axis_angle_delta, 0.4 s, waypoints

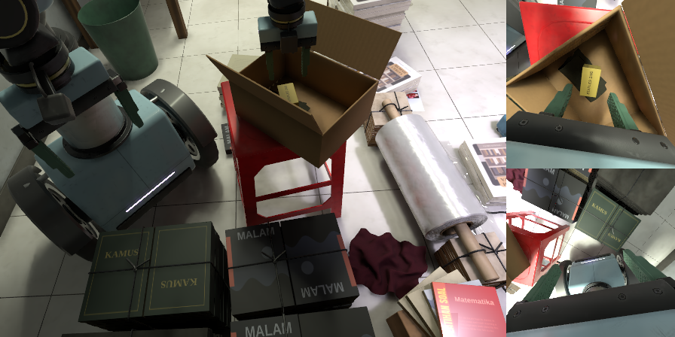R 380 -41 652, 0 0 -100, 0 -100 0, 110. L 391 364 524, 0 -1 -100, 69 72 0, 63. Camera 767 -70 979, -46 35 -82, 72 69 -11

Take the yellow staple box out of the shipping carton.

right position: 0.0 -0.1 0.0
left position: 0.4 0.0 -2.1; rotation: 0.00 -0.09 1.00 5.0
